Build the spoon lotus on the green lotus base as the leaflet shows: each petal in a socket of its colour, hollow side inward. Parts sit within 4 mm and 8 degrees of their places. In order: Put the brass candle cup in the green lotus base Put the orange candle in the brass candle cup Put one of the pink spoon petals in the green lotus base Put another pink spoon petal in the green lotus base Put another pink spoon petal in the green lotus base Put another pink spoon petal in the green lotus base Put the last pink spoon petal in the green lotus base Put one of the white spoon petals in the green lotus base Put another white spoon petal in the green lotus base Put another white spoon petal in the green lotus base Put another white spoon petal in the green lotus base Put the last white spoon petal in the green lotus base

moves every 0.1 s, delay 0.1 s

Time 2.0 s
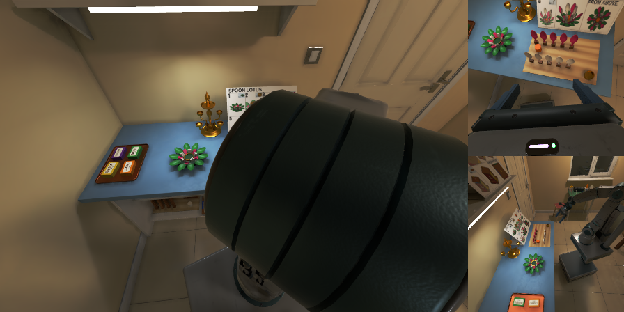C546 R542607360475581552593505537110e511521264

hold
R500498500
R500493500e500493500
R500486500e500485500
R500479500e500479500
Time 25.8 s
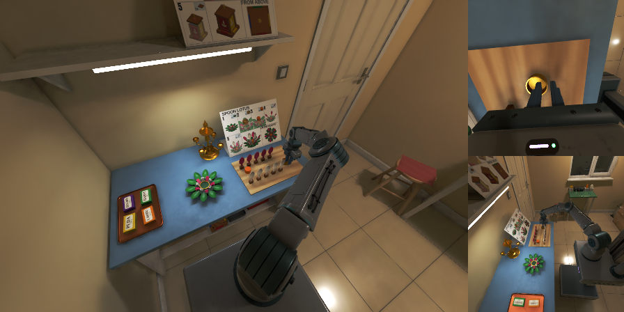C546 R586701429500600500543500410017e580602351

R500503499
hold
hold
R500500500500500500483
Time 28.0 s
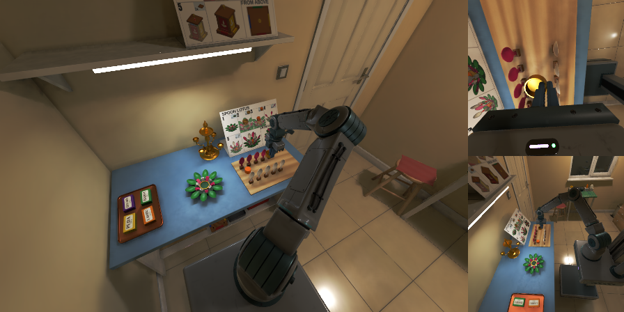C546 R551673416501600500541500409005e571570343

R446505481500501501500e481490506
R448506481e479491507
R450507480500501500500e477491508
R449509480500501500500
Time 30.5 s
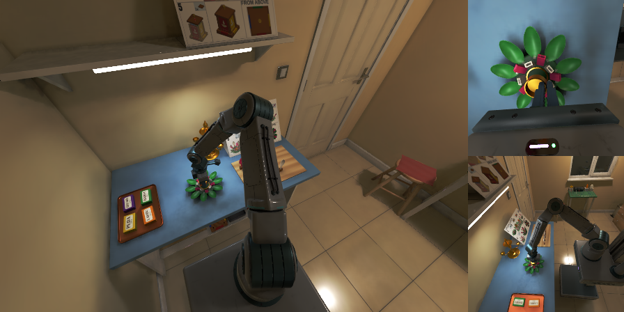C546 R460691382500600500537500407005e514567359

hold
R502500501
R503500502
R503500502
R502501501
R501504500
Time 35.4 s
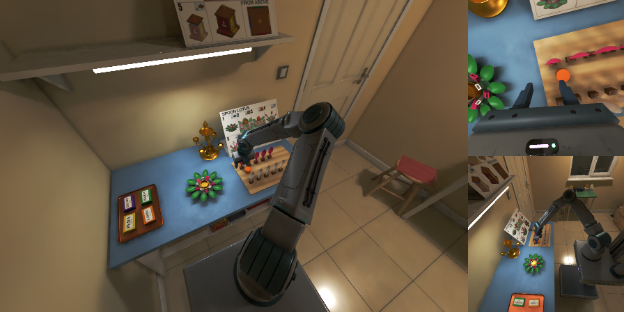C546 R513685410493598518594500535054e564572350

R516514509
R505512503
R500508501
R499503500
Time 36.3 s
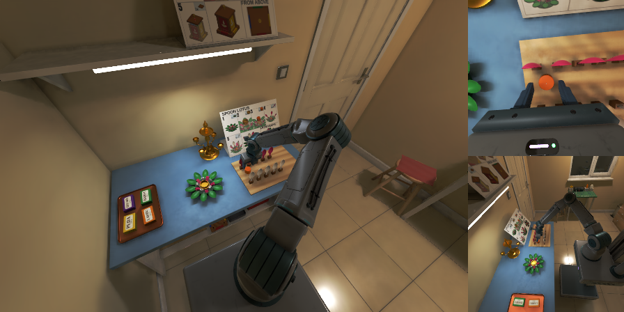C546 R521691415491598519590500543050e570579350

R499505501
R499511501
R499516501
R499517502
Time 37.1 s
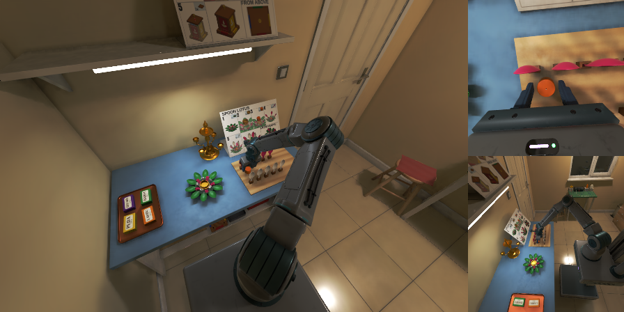C546 R520699416491598519590500543050e568584353

hold
hold
R500500500500500500460
R500500500500500500460
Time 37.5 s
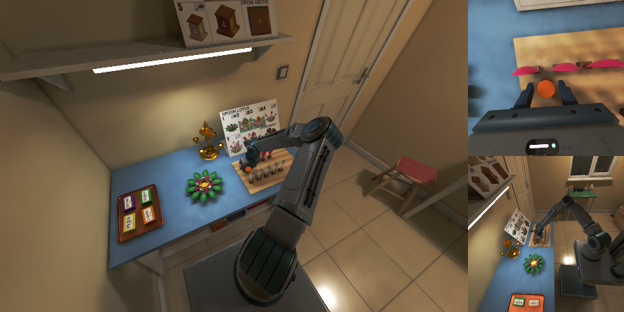C546 R520700416491598519590500543045e568584354

R500500500500500500463
hold
R500499500
R499492499
R496483498
R484477493500502499500e493482496
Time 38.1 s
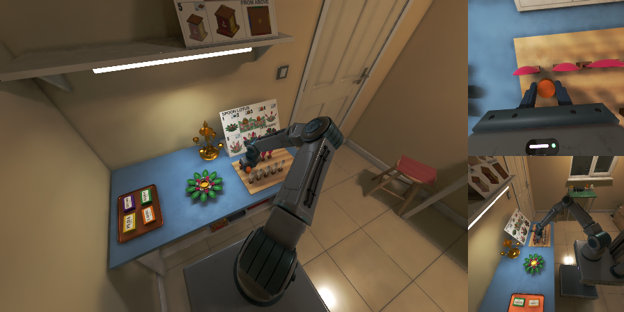C546 R520699416490598519590500543037e568583353

R469476487500504499500
R457480480500507500500
R451485476499509500500
R448490475499510500500e461481508
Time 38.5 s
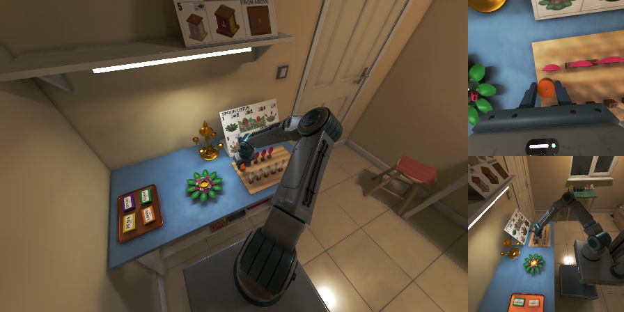C546 R509689411492598520592500538037e562574353

R446493476500510500500e459486509
R447494476500510500500e459488508
R449494476500510500500e459490506
R449495477500510500500e459493506
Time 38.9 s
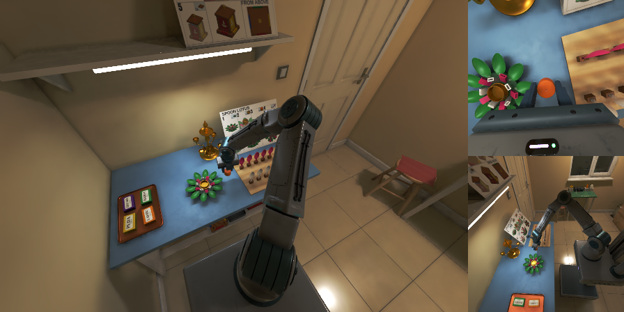C546 R488686401495598520597500525037e545567356

R449498477500510500500e458498506
R452501479500507500500e461501506
R459504481500504500500e467505506
R472507487500502501500
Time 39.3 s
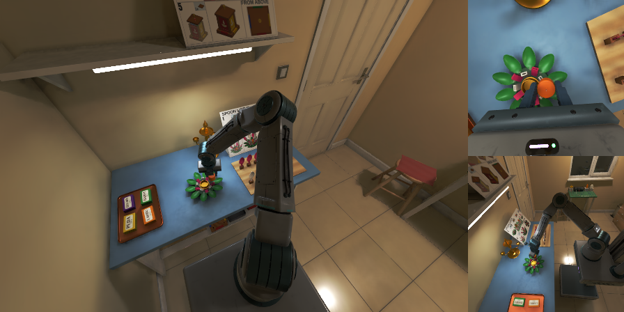C546 R467685391498598521599499512037e528566358

R484510493
R493509497
R497506499
R499503500
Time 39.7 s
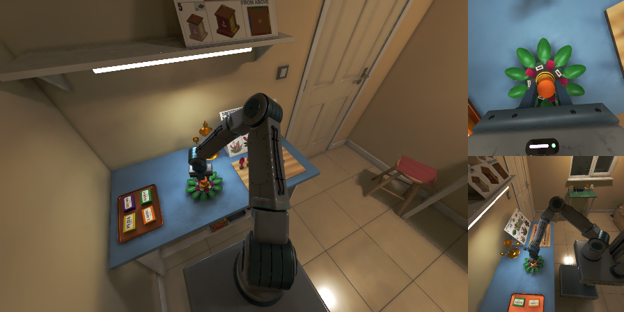C546 R459689388498598521600500510037e521569360

R500501501
hold
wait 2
R500501501
R499501502
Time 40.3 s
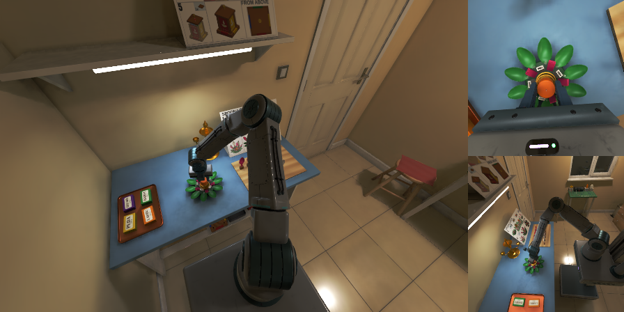C546 R459689388498598521599500510037e520569361

R499503502
R499504501
R500505500
R500505500
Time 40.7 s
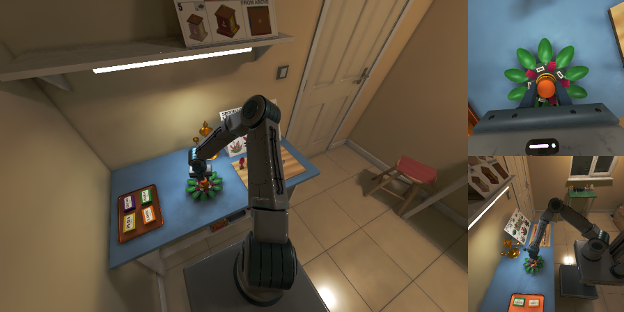C546 R458691389498598521599500510037e520571361

R501506500
R501506500
R501506500
R501506500
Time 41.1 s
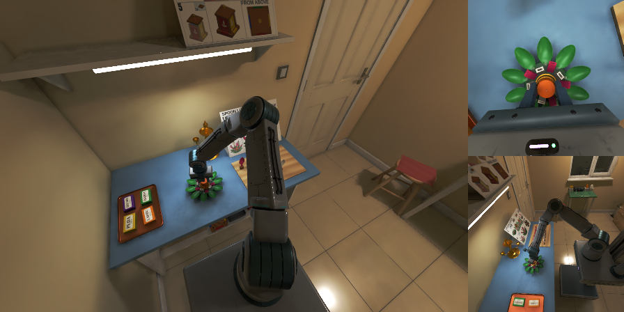C546 R458693389498598521599500510037e519572362

R501506500
R501505500
R500503500
hold
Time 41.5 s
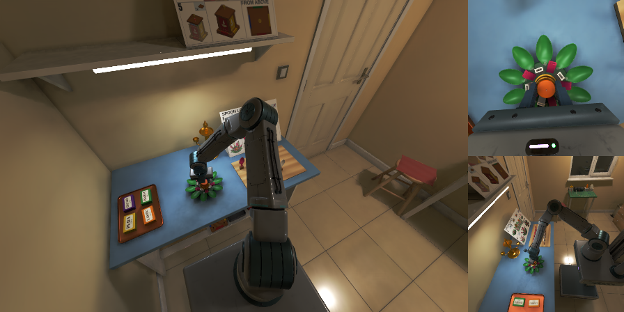C546 R459695389497598521599500510037e519573363

hold
R500500500
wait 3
R500500500500500500515
R500500500500500500509
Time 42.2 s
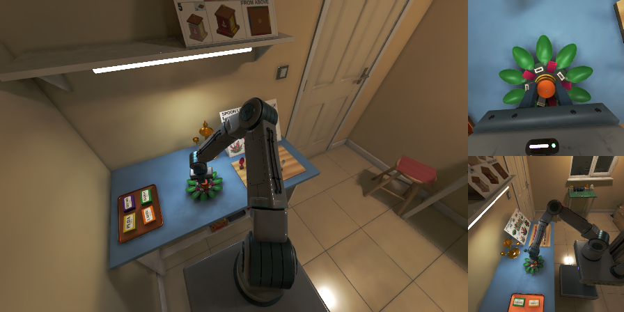C546 R459695389498598521599500510037e519573363

hold
hold
R500497500
R499491501
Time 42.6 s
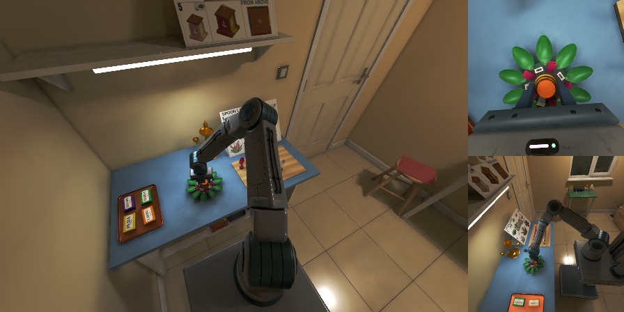C546 R459695389498598521599500510046e519573363

R503482503
R514474507502499500500
R529473512506496501500
R541478517512493502500e530473481
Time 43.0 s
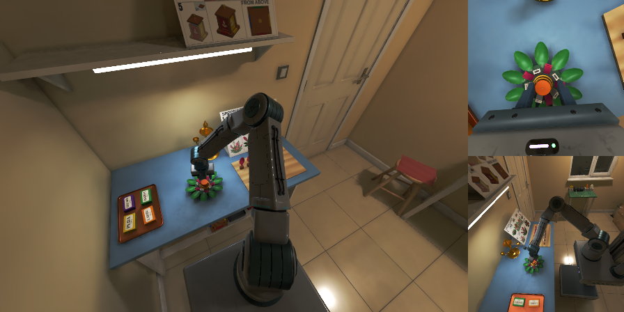C546 R462687391497597523599500511046e522568360

R548485520515491502500e534478482
R550490521516490503500e541487484
R551493521516489504500e553499487
R551497521517489505500
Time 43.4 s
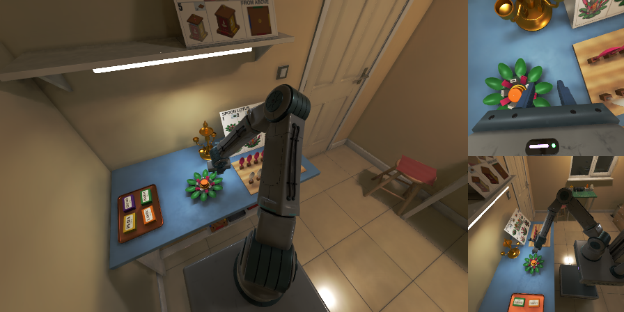C546 R482681399490590542597500524046e535559353

R550499522517489506500
R548500523516489506500e582537482
R545500523514490506500e584547475
R543501523511494504500e571547473
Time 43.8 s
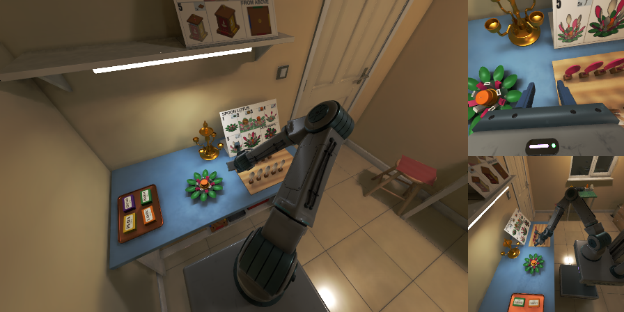C546 R502681408475578558592500539046e565568347

R535504521507497503500e551540477
R519507518e528531489
R507508514e512522499
R500506510e503513503
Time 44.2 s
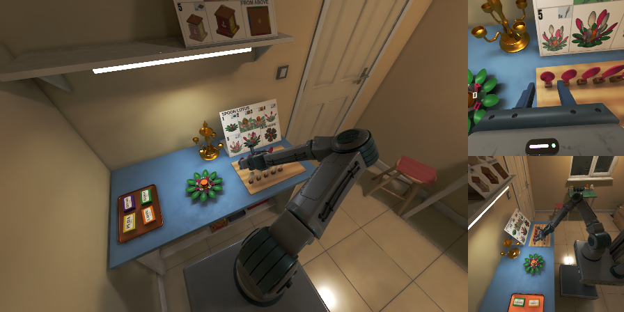C546 R514682416470572563590500543046e586584339

R498503505
R498502502
hold
hold
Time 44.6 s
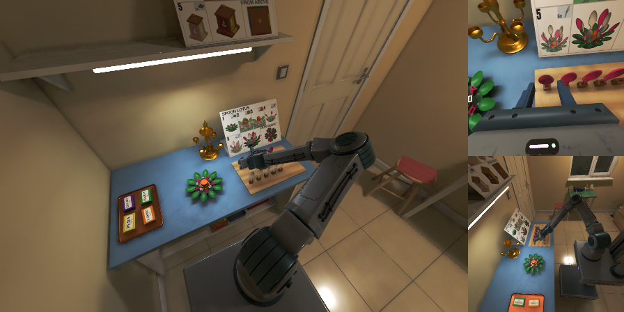C546 R513684418470572563590500543046e587587340

R499500500
hold
hold
R498504503
R496509506
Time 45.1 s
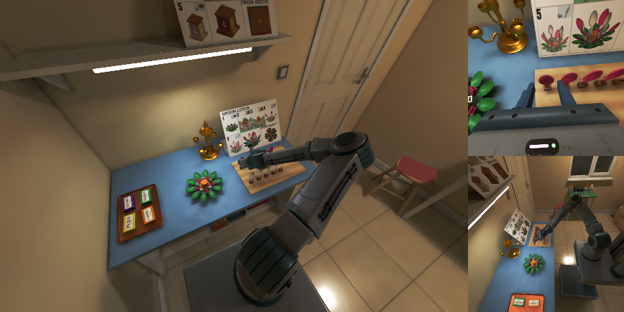C546 R513684418470572563590500543046e587587340

R494512510
R494512510
R496510508
R498507506
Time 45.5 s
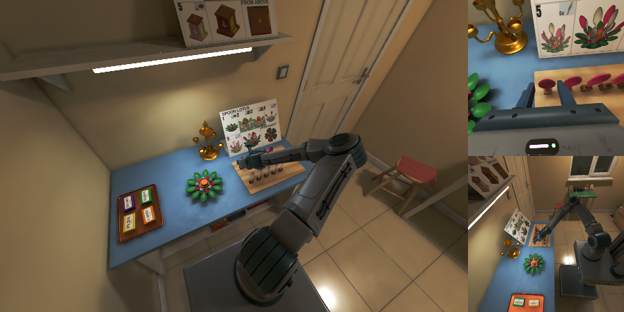C546 R511688421470572563590500543046e585592344

R499503504
R499502502500499500460
R499501501500499500460
R500500500500500500463
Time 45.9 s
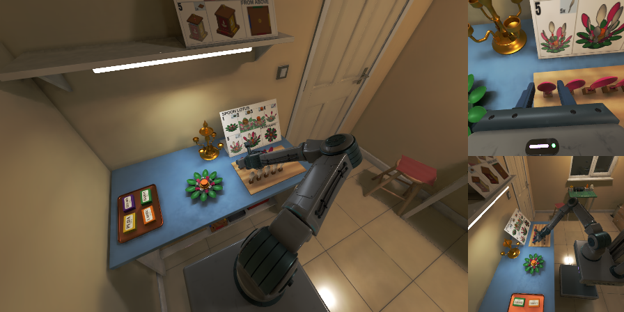C546 R510690423469572563590500544037e584594345

hold
R500498500
R500491501
R498482501
R489477496499498499500
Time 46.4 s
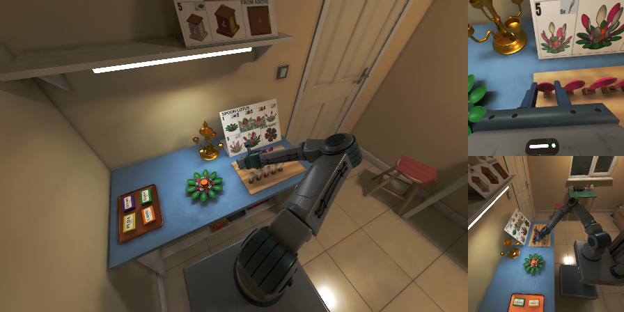C546 R510689423469572563590500544034e584592345

R479477488498495499500
R466483477495486497500
R456491469492478494500
R454496466490473492500
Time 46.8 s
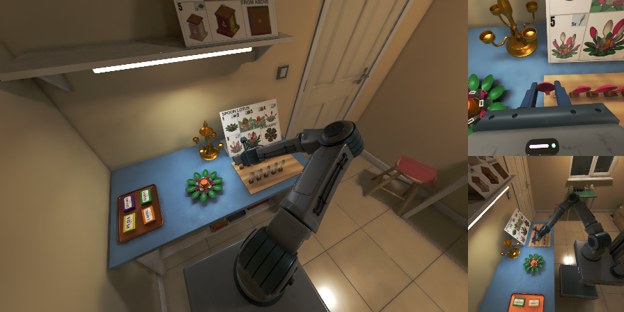C546 R502680418465574557586500551034e576579346

R457498466489471491500
R460498469491470490500
R461498472492471489500
R460499471493470488500
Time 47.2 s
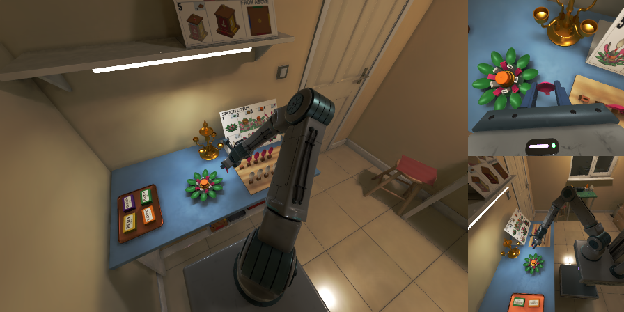C546 R484679405457585531559500581034e544558349

R459499470494469486500e417485491
R460501468496468485500e423491487
R461501468498467485500e421495481
R460500468499467485500e421497473
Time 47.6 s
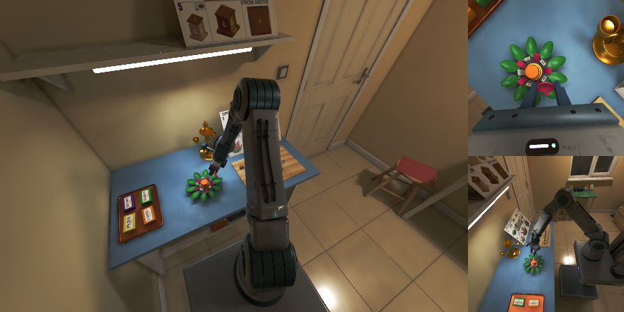C546 R468679392466594506519500598034e510550346

R460499468501467485500e425501466
R461500468503467485500e429504461
R461501470505467485500e433507457
R461503473506470487500e439511455
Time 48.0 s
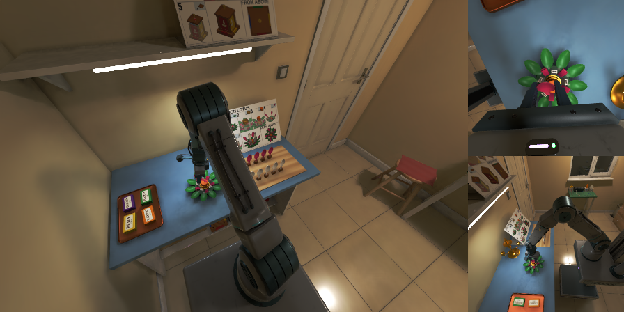C546 R452679379486599496472500596034e479550333

R461506476505475490500e445515456
R469511482504483493500e457518465
R483517490503490496500e470519480
R497521498501495499500e481518494
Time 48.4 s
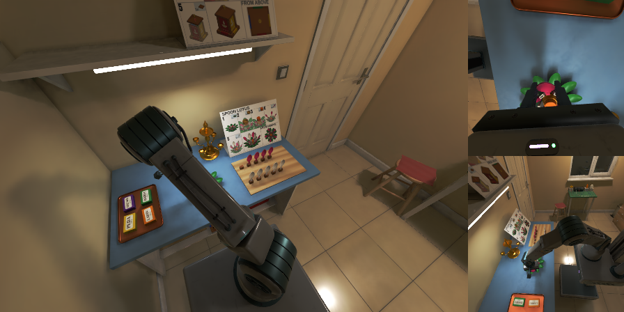C546 R437682370502600501440501580034e457556316

R506518504e490513504
R508513505e497508507
R506507503e501504506
R503503501e501501502
